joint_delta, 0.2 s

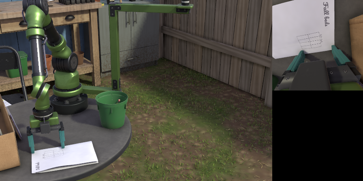R joints 8 28 20 122 -27 38 -14, 345 59 13, 1 0 -100, 49 -87 0, 94. Camera 1280 587 674, -90 -19 -40, -21 98 -1

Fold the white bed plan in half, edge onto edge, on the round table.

R506484507502505518488500
